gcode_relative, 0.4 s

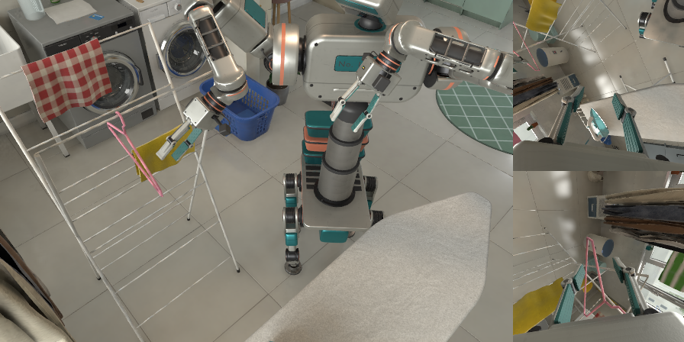R 488 -585 1225, 39 -65 -66, 65 -31 69, 64. L 370 -89 1269, 25 -47 -85, 1 88 -48, 65. Camera 1284 -295 2013, -68 -4 -73, -5 100 0

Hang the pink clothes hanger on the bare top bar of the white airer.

T1 G91 G1 X2.0 Y4.0 Z1.5
T2 G91 G1 X0.1 Y0.1 Z0.0
